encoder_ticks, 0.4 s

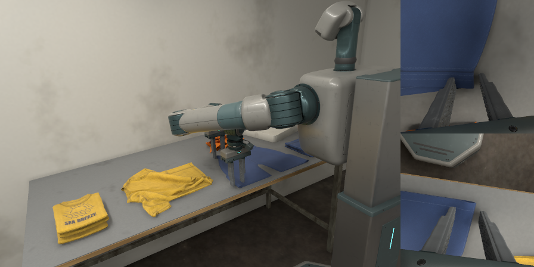R joints 76 -20 -100 92 -103 87 -70, 347 255 25, 0 -2 -100, -7 100 -2, 42. L joints 75 35 -87 91 78 -83 61, 644 189 24, 0 -2 -100, -7 100 -2, 42. Torso joints 701. Base. Camera -599 823 665, 86 -37 -34, -42 -90 -8
2917,1816,913,3094,878,3036,1251,42,2906,2442,1054,3085,2939,1100,2740,42,701,0,0,2048

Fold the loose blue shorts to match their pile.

2909,1809,900,3081,876,3036,1247,42,2893,2445,1056,3080,2935,1116,2732,42,701,0,0,2048
